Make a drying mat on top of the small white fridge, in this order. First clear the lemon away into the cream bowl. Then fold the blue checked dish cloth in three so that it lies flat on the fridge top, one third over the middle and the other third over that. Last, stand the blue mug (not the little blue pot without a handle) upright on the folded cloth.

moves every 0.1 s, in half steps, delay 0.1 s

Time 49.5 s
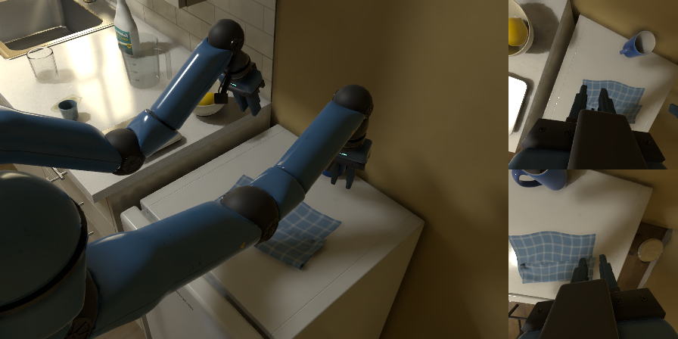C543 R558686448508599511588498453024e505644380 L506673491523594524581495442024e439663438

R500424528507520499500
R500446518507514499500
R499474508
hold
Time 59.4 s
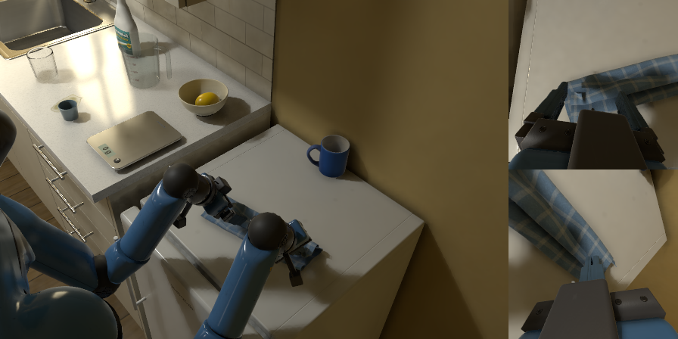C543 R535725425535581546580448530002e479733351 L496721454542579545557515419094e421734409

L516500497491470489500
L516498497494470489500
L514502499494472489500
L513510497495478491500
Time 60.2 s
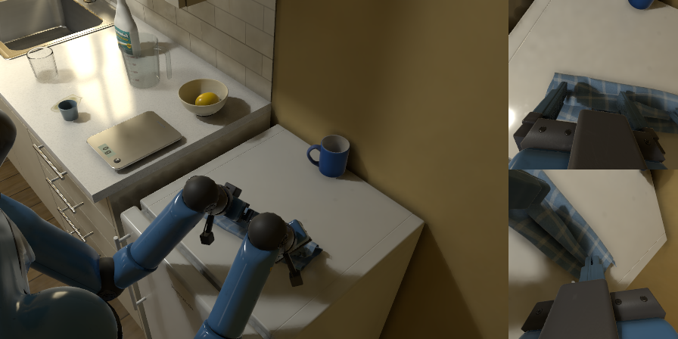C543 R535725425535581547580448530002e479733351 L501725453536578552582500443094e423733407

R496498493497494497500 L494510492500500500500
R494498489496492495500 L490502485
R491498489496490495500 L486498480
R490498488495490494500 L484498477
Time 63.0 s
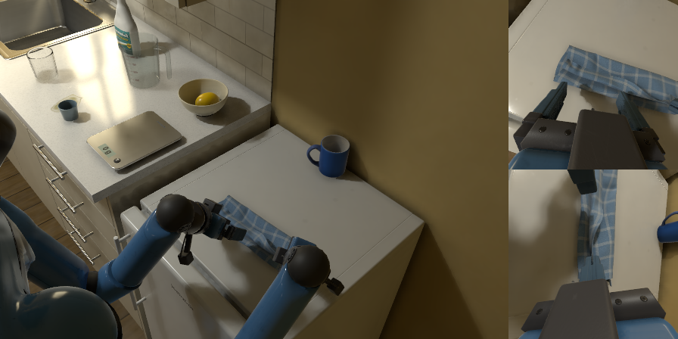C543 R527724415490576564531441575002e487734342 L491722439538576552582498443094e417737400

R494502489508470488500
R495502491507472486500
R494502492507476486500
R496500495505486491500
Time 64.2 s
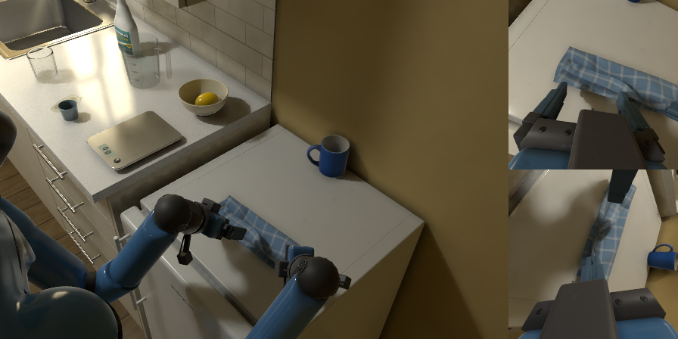C543 R526724413483573566506434575002e487734340 L491720439543574552581494441081e415738400

L518474493485500479460
L527480488481500480460
L536486484475500482460
L540492480472500484460
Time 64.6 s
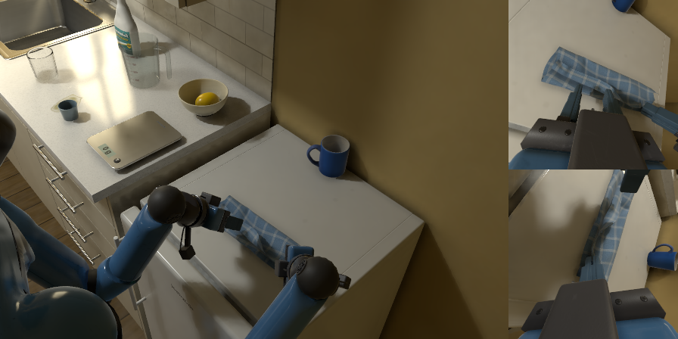C543 R526724413483573566506434575002e487734340 L497716436554573541578473444027e418736403

L542494481470500486500
L543496480469498487500
L542496479470498488500
L542496479470500488500
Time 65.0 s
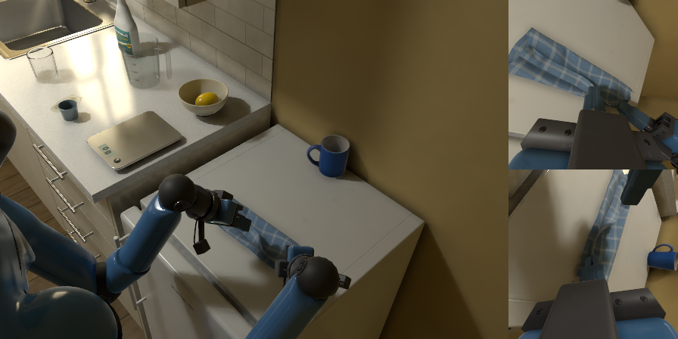C543 R526724413483573566506434575002e487734340 L507715432561575524575454454000e423734406

L542496481471500487500
L537504485476498489500
L531510490482500491500
L524518498489500493500
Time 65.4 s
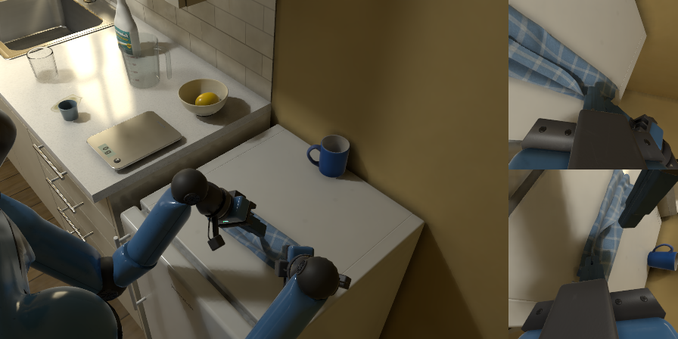C543 R526724413483573566506434575002e487734340 L515716428567573511572440464000e425732408

L518526503
L515530506
L511530507
L501526507
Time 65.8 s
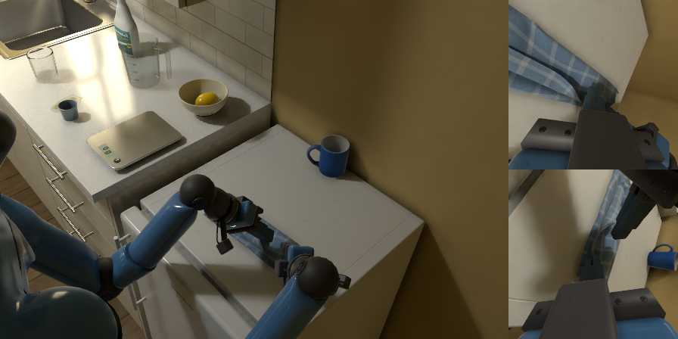C543 R526724413483573566506434575002e487734340 L519722429568573510571438465000e422733407

L488520510
L476512512
L469508513503500500500
L467504517504500505500
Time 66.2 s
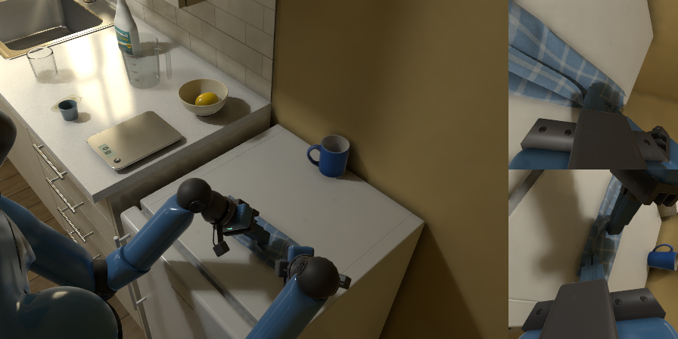C543 R526724413483573566506434575002e487734340 L514726432568573510571439465000e418736407

L468502521504498505500
L468502524507496505500
L467502527507496505500
L470500530505498506500
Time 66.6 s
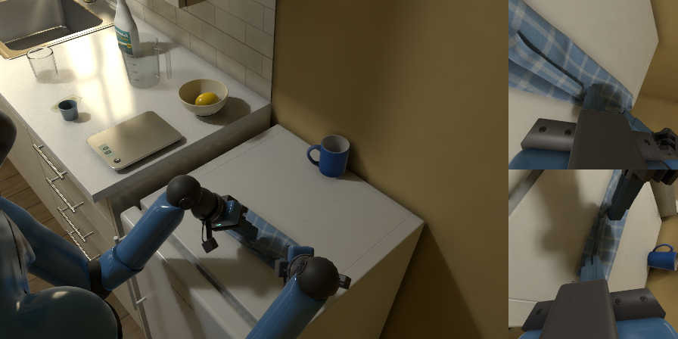C543 R526724413483573566506434575002e487734340 L507726437565575515574443464000e415737408

L470502533505498506500
L470500533507498505500
L470500533507496505500
L470500533507496505500
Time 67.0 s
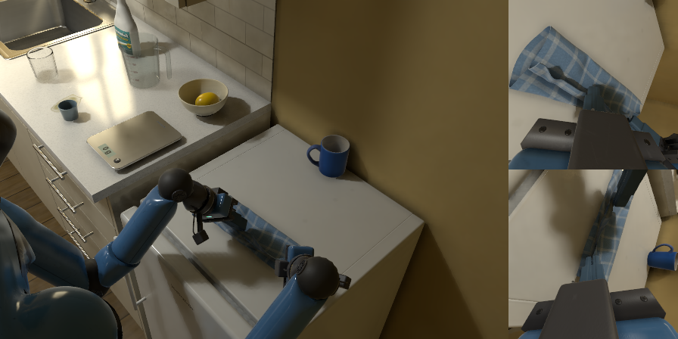C543 R526724413483573566506434575002e487734340 L501726444562576519577447463000e413738410

L470500533507498505500
L470498533507498505500
L470498533507496505500
L470500533507496505500
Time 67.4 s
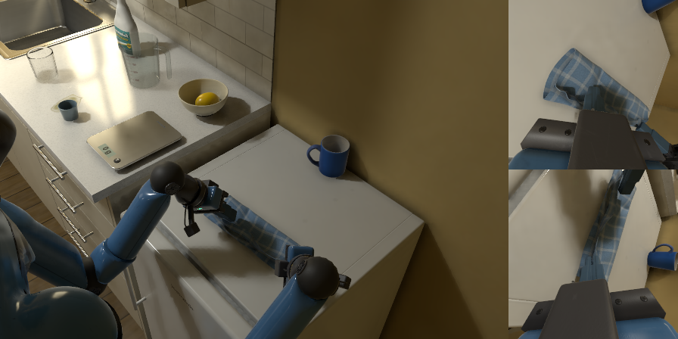C543 R526724413483573566506434575002e487734340 L494726452559577524579452462000e411738411

L470500533507498505500
L467498532505498503500
L467496529
L467494527503498500500
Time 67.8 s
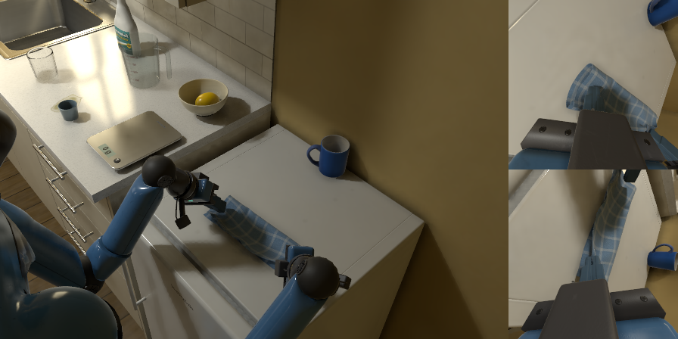C543 R526724413483573566506434575002e487734340 L487726459556578528581455461000e408739413

L466490525503500500500
L465480523504504499500
L468470521507506499500
L474464516510506500500
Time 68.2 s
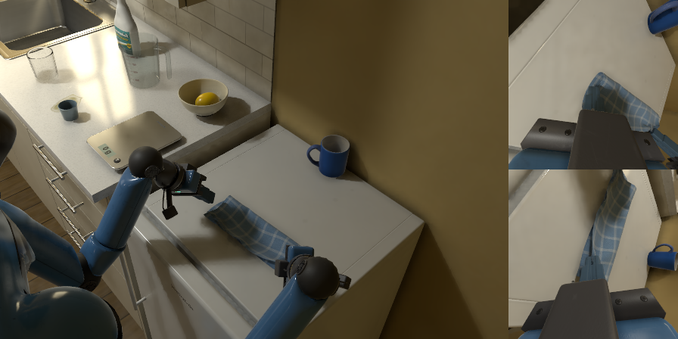C543 R526724413483573566506434575002e487734340 L479722464557576529580456458000e406739416

L480464511510508500500
L488476505
hold
hold
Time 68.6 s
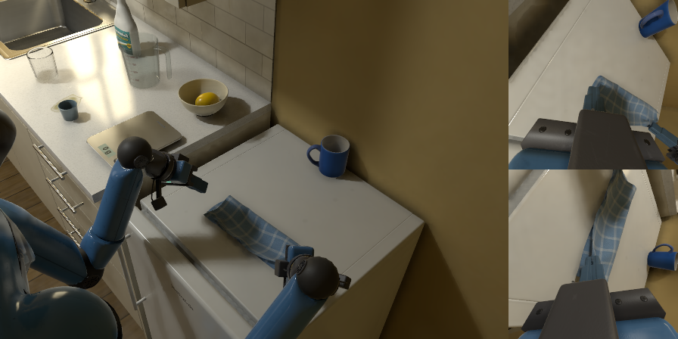C543 R526724413483573566506434575002e487734340 L477717465559575531578458453000e407738418

hold
R498502494502500499500 L519492510503504500514
R497504487503502497500 L539482520506510501532
R498506488503502497500 L561472527510514500500
R498504491503502497517 L578466535513518500540
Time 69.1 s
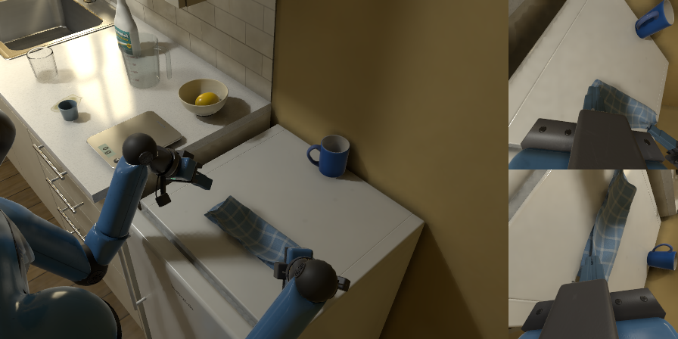C543 R526725411484573567506433574002e485736338 L483714468560574530576460448005e413734422

R500498497502500496500 L583466538513520500539
R501496502500500497522 L586466538514520499540
R500494503502500499500 L587470540517520496528
R501492502 L590474540519520495531
